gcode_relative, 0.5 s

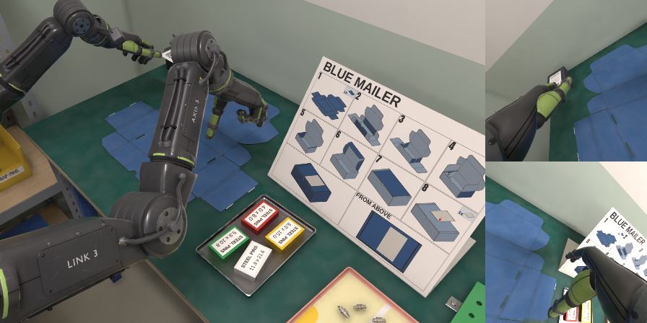R 635 -70 960, -10 2 -99, 97 -23 -11, 96, tips 15 -12 123, 23 106 124, 6 106 125, -10 40 66, -22 39 60. L 635 295 942, 7 1 -100, -98 -18 -7, 0, tips 64 -96 80, 23 -81 105, 5 -84 111, -13 -78 106, -32 -69 91. Base. Camera 153 -557 1506, 52 50 -69, 69 -72 0

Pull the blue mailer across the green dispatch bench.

T1 G91 G1 X17.4 Y0.5 Z-60.8 A0.0 B0.0 C0.0 S67.9
T1 M100 (thumb) 0.3 18.9 1.2
T1 M100 (index) 1.6 -18.8 1.3
T1 M100 (middle) 0.4 -19.8 0.0
T2 G91 G1 X17.7 Y1.0 Z-59.8
